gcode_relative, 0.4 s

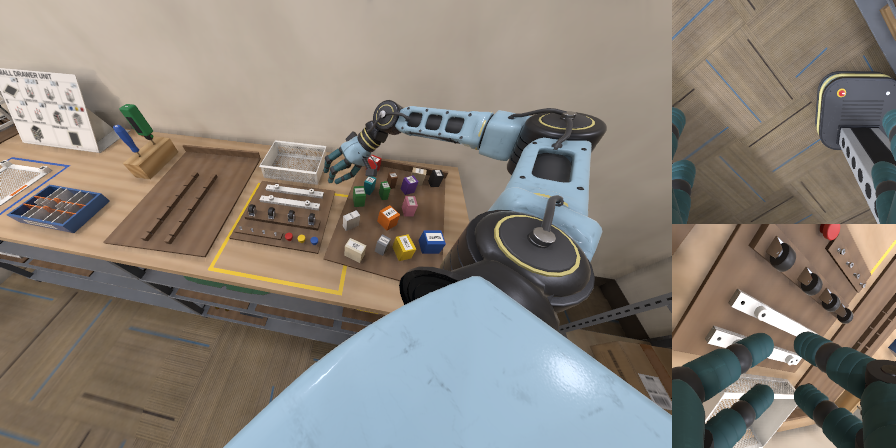R 503 -388 957, 41 48 -77, 10 82 57, 11, tips 18 -14 131, 19 14 131, -19 14 131, -19 -15 131. L 377 425 1143, 0 0 -100, 0 -100 0, 112, tips 19 66 131, 19 -66 131, -19 -66 131, -19 66 131. Base. Head -41 53. Camera 108 -50 1401, 45 -40 -80, -66 -75 0

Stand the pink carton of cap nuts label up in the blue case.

T1 G91 G1 X-112.9 Y-125.4 Z-16.5 A-18.4 B16.7 C-19.1 S11.3
T2 G91 G1 X-0.1 Y-0.3 Z0.1
